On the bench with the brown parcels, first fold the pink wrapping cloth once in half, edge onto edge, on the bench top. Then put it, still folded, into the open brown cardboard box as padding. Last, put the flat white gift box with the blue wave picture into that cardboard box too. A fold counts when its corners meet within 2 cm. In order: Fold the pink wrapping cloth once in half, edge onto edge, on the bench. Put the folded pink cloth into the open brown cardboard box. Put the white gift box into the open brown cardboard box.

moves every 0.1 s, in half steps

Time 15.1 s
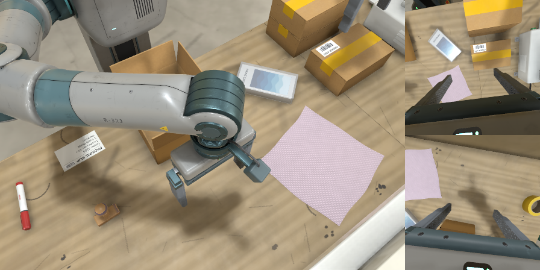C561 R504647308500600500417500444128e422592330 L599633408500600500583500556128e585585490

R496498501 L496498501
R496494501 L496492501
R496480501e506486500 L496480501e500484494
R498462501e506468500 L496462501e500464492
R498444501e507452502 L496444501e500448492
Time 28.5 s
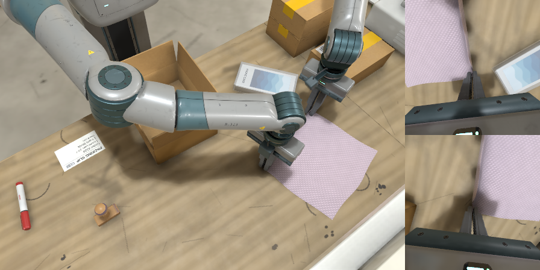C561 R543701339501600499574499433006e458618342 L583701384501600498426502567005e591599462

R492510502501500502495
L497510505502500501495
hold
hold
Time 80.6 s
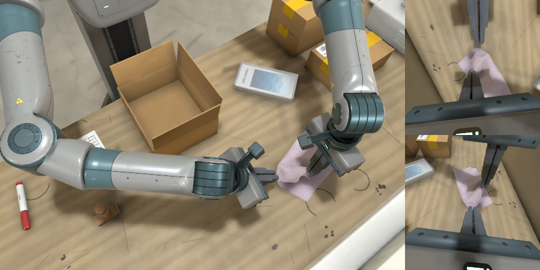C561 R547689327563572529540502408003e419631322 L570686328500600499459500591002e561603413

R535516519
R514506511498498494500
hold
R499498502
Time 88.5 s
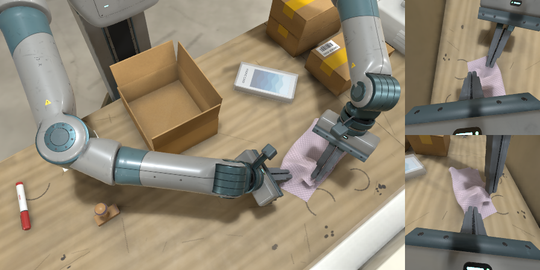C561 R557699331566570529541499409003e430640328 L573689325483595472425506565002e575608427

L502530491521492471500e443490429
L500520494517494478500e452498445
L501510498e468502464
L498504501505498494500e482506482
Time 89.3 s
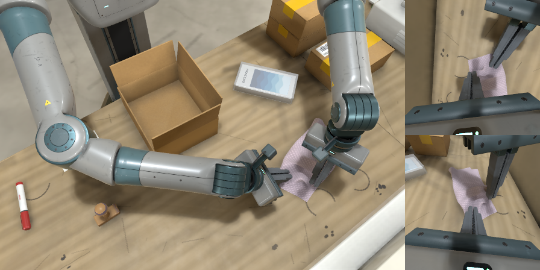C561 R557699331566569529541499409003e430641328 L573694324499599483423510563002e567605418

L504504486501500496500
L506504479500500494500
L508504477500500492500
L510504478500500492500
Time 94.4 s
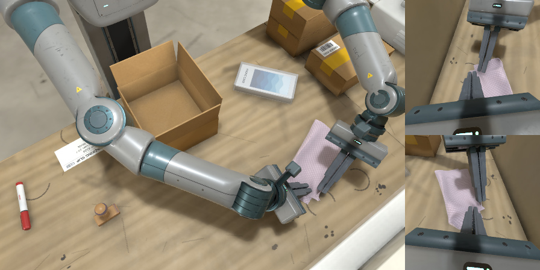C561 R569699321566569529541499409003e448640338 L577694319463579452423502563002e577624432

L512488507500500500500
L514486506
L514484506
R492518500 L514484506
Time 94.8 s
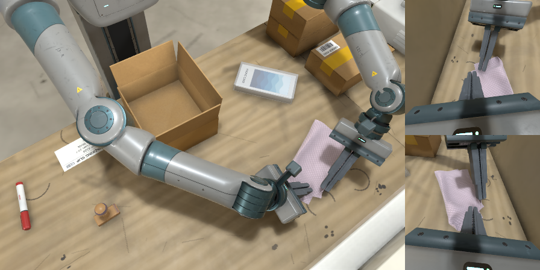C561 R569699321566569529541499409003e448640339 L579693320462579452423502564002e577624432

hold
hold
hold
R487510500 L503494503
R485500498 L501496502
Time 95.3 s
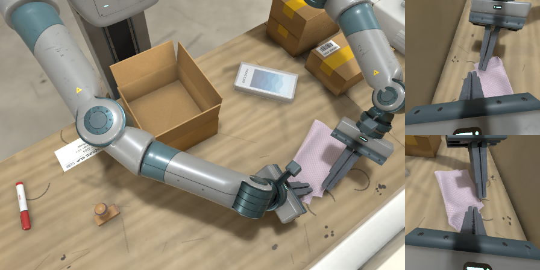C561 R569698321566569529541499409003e448640338 L579693320462579452423502564002e577624432

R483492499 L498498501
R481484499 L494500502
R477474501 L492500502
R470466503e476480476 L488500503
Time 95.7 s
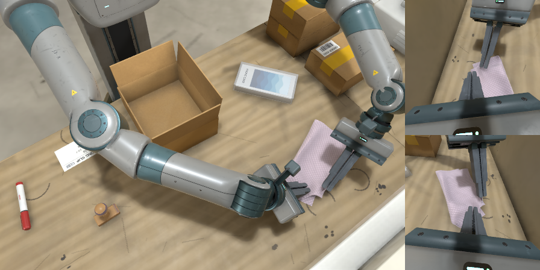C561 R567697321565570529541500409003e445639336 L579693320463579452423502563002e578624433

R459466502 L488500503
R452466502 L488500503
R453470504 L490502503
R459472502 L491502505
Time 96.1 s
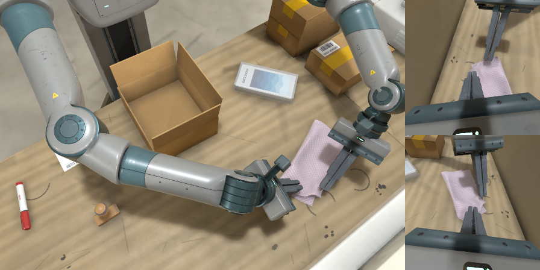C561 R560691321565571528540500408003e435635330 L578693320463579452423502563002e578624434

R471480502 L489504505
L485506506
L483508507
L483508507
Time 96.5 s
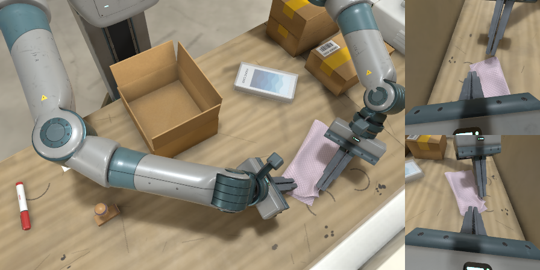C561 R557689321565571529541500409003e431634328 L576695321463579452423502563002e579624435

hold
L491502505
hold
hold
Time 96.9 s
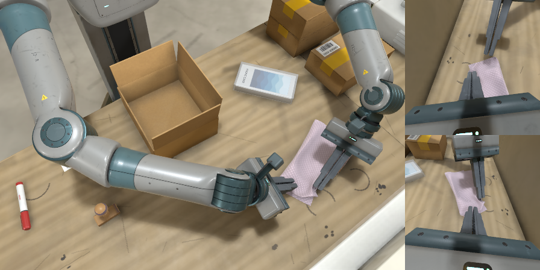C561 R557689321565571529541500409003e432635328 L575695321463579451422503563002e580624436

hold
R513504500 L502498499
R527510498 L505496496
R541516498 L508496493
R543516496 L510494493
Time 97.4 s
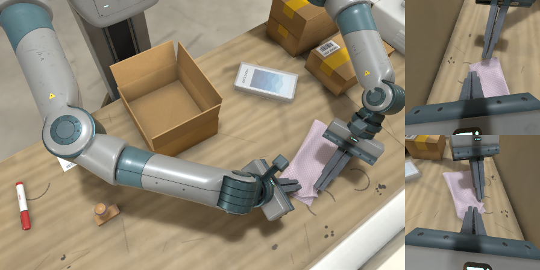C561 R560691320565570529541500409003e437636330 L576695321463579452423502563002e579624434

R537518497
R529518498
R518522499
R512524498
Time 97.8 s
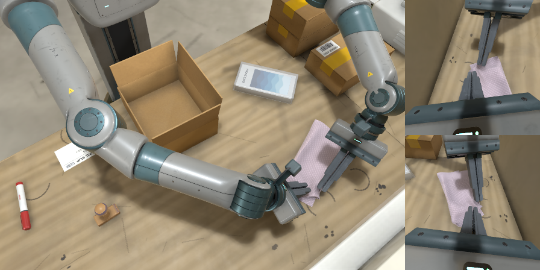C561 R567694319565570529541500409003e446637336 L577695320463579452423502563002e578624433

R506524500
R502520501
R500518500
R496518501
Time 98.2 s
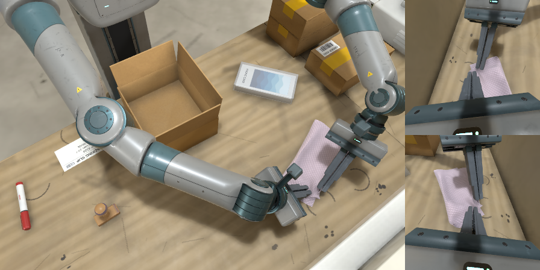C561 R568699319565570529541500409003e449639338 L577695320463579452423502563002e578624433

R496518501
R494524502
hold
L500500500
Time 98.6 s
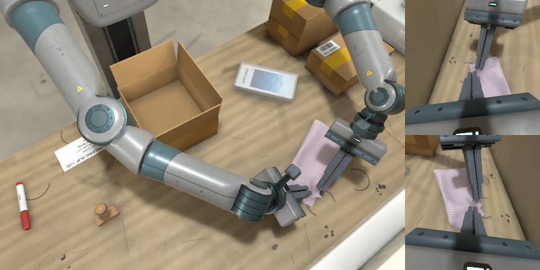C561 R568699319566569529541499409003e449640339 L577694320463579452423502563002e578624433

L502498499
R494526502 L506494500
L507492502
R492526500 L509490502
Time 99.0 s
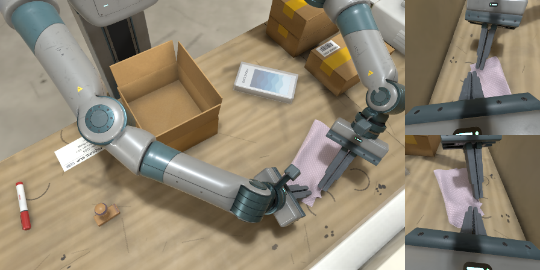C561 R568699319566569529541499409003e449640339 L578694320463579451423502563002e578624433

L509492502
L509490502
R490526501 L507490502
L509490502
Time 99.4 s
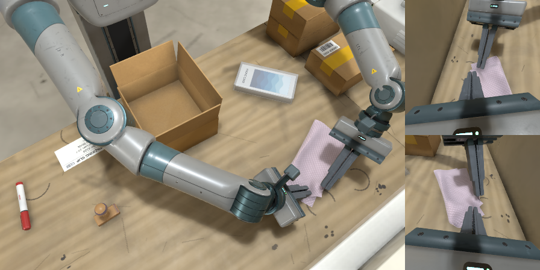C561 R568699319566569529541499409003e449640339 L579692321463579452423502563002e578624433

L509492502
R489526499 L509492502
L505492503
hold
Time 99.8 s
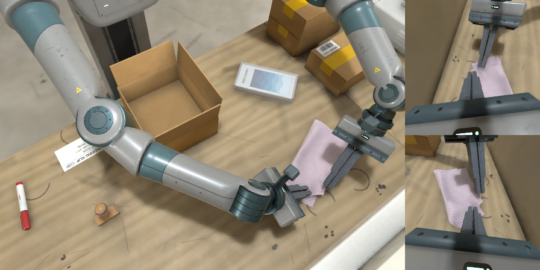C561 R568699319567569529541499409003e448641339 L580691321462579452423502563002e578623433

hold
hold
L504494501
L507492502
L509490502
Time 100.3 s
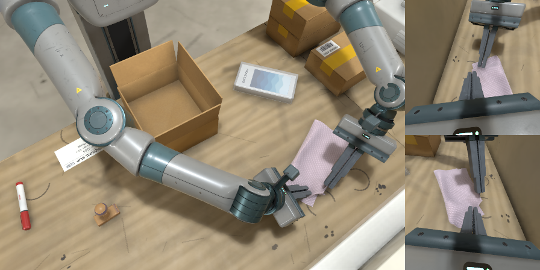C561 R568699319567568529541499409003e448641339 L580691321462579452423502564002e578623433

L509490503
L509488503
L512488505
hold
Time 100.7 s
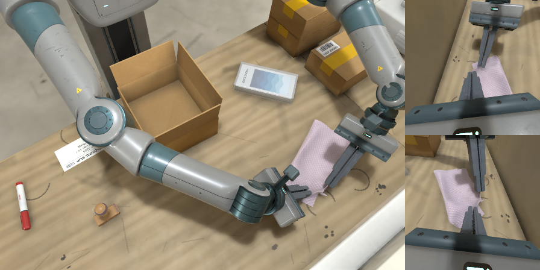C561 R568699319567568529541499409003e448641339 L581690321462579452423501564002e578623433

hold
L509490502
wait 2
L507492508
L506492515
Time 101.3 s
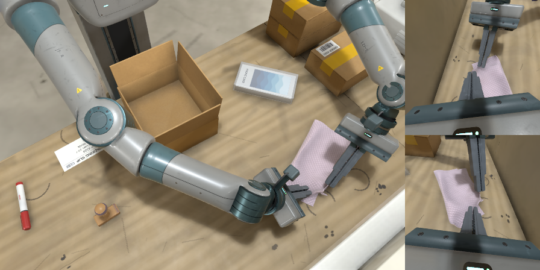C561 R568699319567568529541499409003e448641339 L581690321462579452423501564002e578623433

L506490519
L504490520
L504490520
R487528498 L502490520
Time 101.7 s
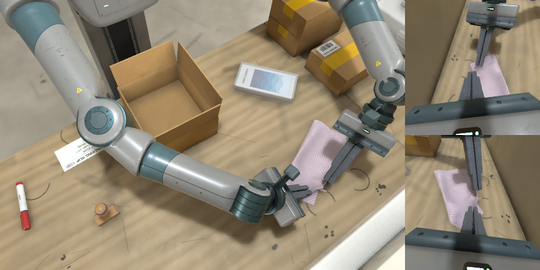C561 R568699319567568530541499409003e448641339 L580690324462579452423502564002e581622437

L502490520
L502492520e511488516
L501492518
L501492518
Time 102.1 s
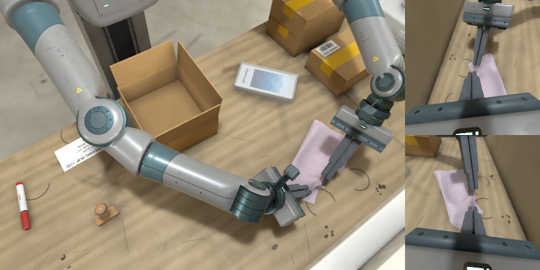C561 R568699320567568530541500409003e448641339 L579690327462579452423502564002e583621440

L499492519
L501492518
L502490514
hold
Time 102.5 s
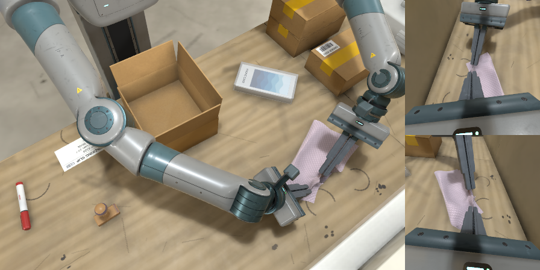C561 R568699320567568530541500409003e448641339 L578690329462579451423502563002e584620443

hold
hold
R485514492 L505492503
R483500492 L502494499
R481486493 L497496497
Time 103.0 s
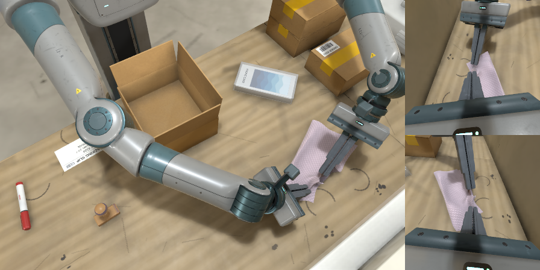C561 R568699320566569530541500409003e448641338 L578690329462579452423502563002e584620443

R479474494497500505517e488480487 L494494495
R470464498501496498500e475482478 L490494495498500501500
R461460501504492493514 L488492495
R454464499505490488500 L488486493492502507500
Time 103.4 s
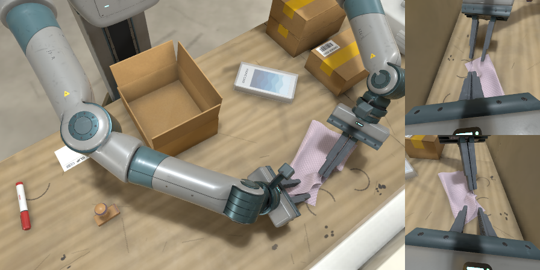C561 R563693319566568532543500410032e442638334 L577689328462578451423502563002e584620443

R456468499505490488500 L485474490484502511500
R469478501504492493500 L485466490478504517500
L485460490477504519500
L487462491479504519500
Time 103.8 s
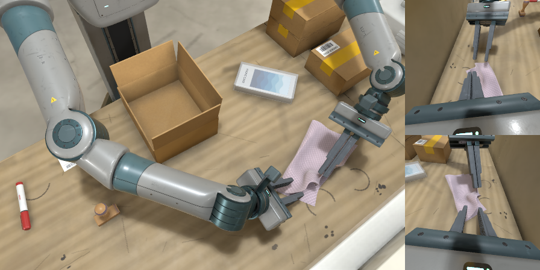C561 R558690318568564536547500412032e435639330 L575683325454568443424503565002e585623446

L489468493484504515500
L493480496488502510500
hold
hold
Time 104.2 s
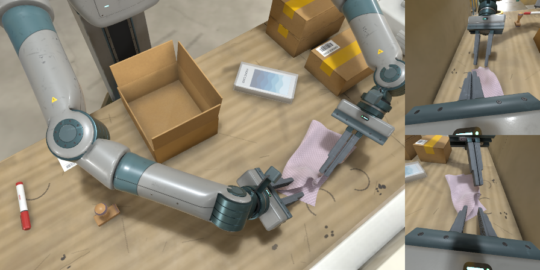C561 R558690318567564536547500412032e435639331 L574680325449562440425503566002e585627447

L496496501
hold
hold
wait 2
R502486506499500498497
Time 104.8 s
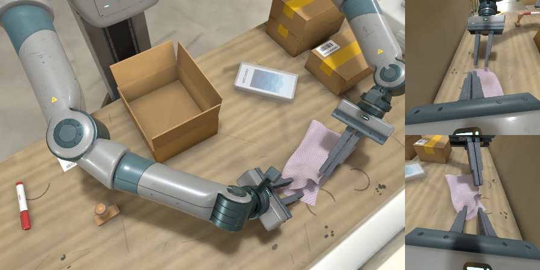C561 R558690318567564536547500412032e436639331 L574680325450562440425503566002e585627447

R507474508499500498495
R514468512
R519472515500500500500
R522486517
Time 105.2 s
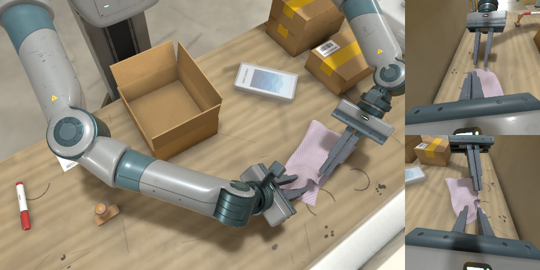C561 R561686320568564536547500412027e437637331 L574680325450562440425503566002e585627447

R523496514
R521506515
R519508513
R511506509
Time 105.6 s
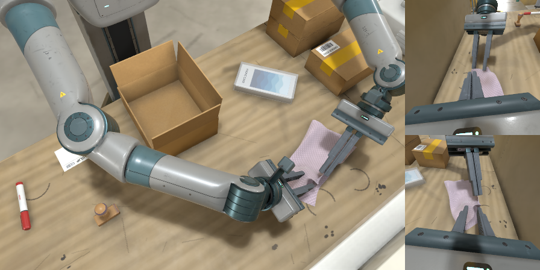C561 R565687322568564536547500412027e441637333 L574680325450562440425503566002e585627447

hold
hold
hold
R496498501500500500490
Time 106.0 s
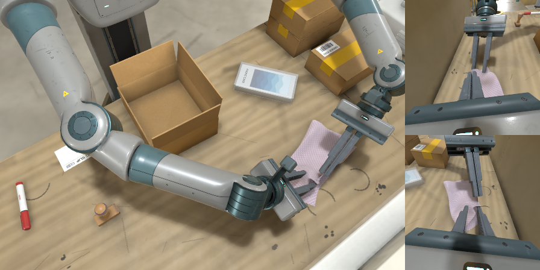C561 R566687323568564536547500412027e442637334 L574680325450562440425503566002e585627447

hold
hold
hold
R496496501500500500491
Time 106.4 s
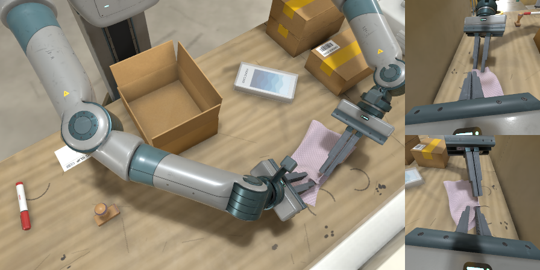C561 R566687323568564536547500412007e443637334 L574680325450562440425503566002e585627447

R496496501500500500491
R496496501500500500503
hold
R497498503500500500495
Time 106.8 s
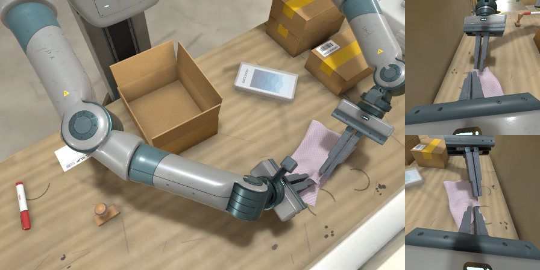C561 R566687323567564536547500412008e443637334 L574680325450562440425503566002e585627447

hold
hold
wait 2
R496496501499500498490
hold
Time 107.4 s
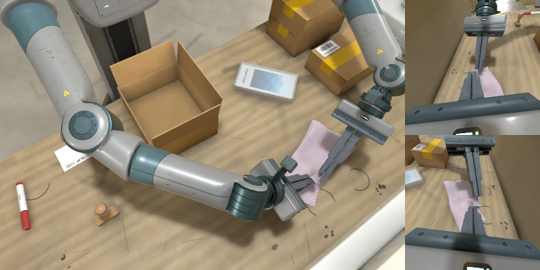C561 R566687323568564536547500412002e443637334 L574680325450562440425503566002e585627447

hold
R496498501500500500500
hold
hold
R494498502 L501496502
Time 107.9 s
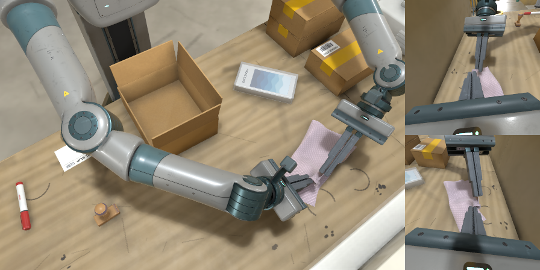C561 R566687323568564536547500412002e443637334 L574680325450562440425503566002e585627447

R492498500 L503496503
L503494503
R491500498 L503494503
R491500498 L505494503
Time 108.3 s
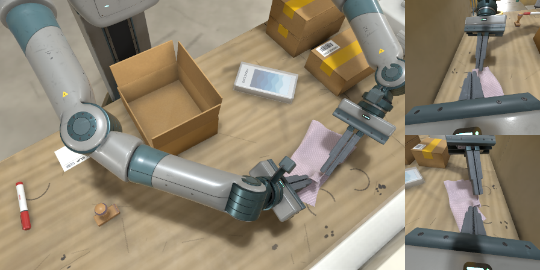C561 R566688323568564536547500412002e442638334 L575680325449562440425502566002e585627447

R489500499 L507494504
R490498501 L506494505
R489498499 L506496505
R489500499 L507496504
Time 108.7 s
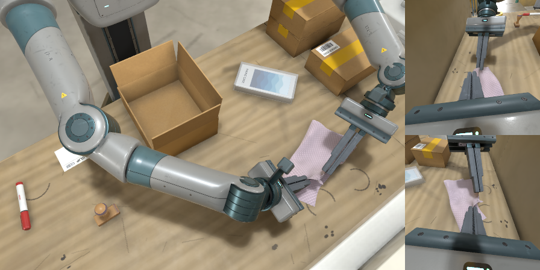C561 R565688322568564536547500412002e441638333 L576679325449561440425502566002e585627447

R489500499 L509494503
R487500500 L509494503
R487500500 L512494505
R487500500
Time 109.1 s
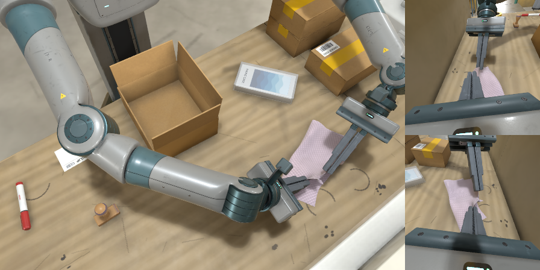C561 R564688322568564536547500412002e440638333 L576679326448561440425501567002e585627447

R487500500
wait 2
R487502498 L511494503
R485502498 L514494504
R484502496 L516492504
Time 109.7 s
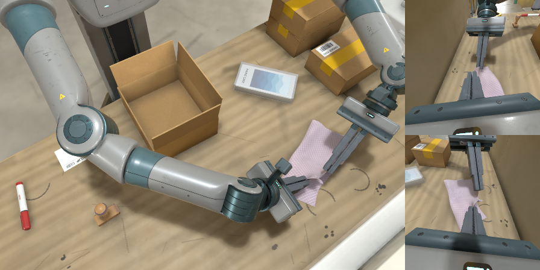C561 R564688322568563536547500412002e440639333 L577679326448561440426501567002e585627447

R482504497 L518492503
L518492503
R480506497 L518492505
R480506496 L520492504
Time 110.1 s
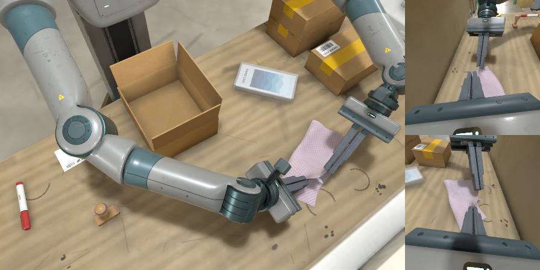C561 R564688322569563536547500412002e439639333 L577679326447561441426501567002e585627446

L521492506
R480506496
hold
L520490504
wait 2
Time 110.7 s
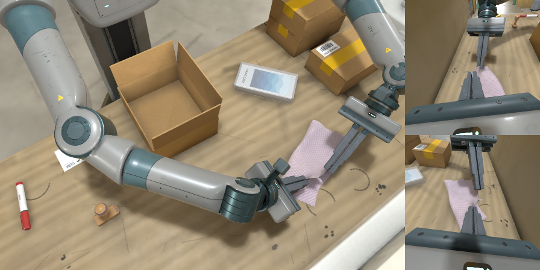C561 R564688322569563536547500412002e439639332 L577679326447561441426501567003e585627446

R479508494 L523492506
R477508492 L525490505
R475508493
L525488507
R473510493 L527488507
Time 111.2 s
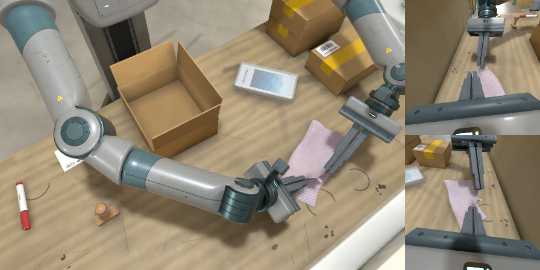C561 R564688322569562536547500412002e438639332 L577679326446561441426500568003e585627446

R472512492 L529488508
L531488507
R472512490 L531488507
R472512490
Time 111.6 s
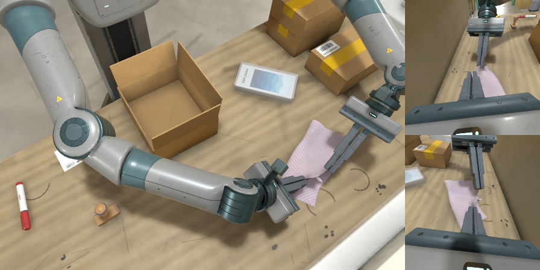C561 R563688322570562536547499412002e438640332 L577679326446560442427500568003e585627446

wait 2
R474510491 L529488506
R479510492 L525490505
R481508493 L522492504
R484506494 L520494504500492494500
